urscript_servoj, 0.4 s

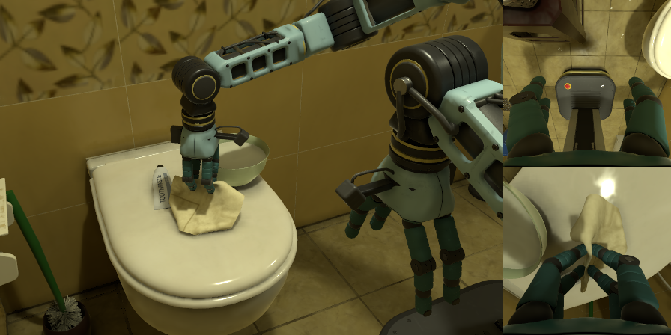R joints 14 58 -23 81 57 -82 -52, 431 -473 73, -1 -5 -100, 54 84 -5, 0, tips 18 -5 132, 19 11 132, -19 6 132, -19 -9 132. L joints 50 12 -65 111 56 -115 173, 348 -12 232, 0 0 -100, 0 -100 0, 112, tips 19 66 131, 19 -66 131, -19 -66 131, -19 66 131. Torso joints 443. Camera 677 314 629, -34 -77 -54, -91 41 0
servoj([0.2525, 1.0047, -0.3975, 1.4210, 0.9902, -1.4231, -0.9151]) # right
rq_move(255) # right
set_thumb([0.018, -0.005, 0.132]) # right
set_index([0.019, 0.011, 0.132]) # right
set_middle([-0.019, 0.006, 0.132]) # right
set_ring([-0.019, -0.009, 0.132]) # right
servoj([0.8779, 0.2026, -1.1269, 1.9409, 0.9779, -2.0101, 3.0132]) # left
rq_move(0) # left
set_thumb([0.019, 0.066, 0.131]) # left
set_index([0.019, -0.066, 0.131]) # left
set_middle([-0.019, -0.066, 0.131]) # left
set_ring([-0.019, 0.066, 0.131]) # left
set_torso([0.443])

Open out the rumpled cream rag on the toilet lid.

servoj([0.3388, 1.0617, -0.4445, 1.5176, 0.9820, -1.5273, -1.1319]) # right
set_thumb([0.019, 0.008, 0.126]) # right
set_index([0.019, -0.008, 0.123]) # right
set_middle([-0.019, -0.013, 0.122]) # right
set_ring([-0.019, 0.010, 0.123]) # right
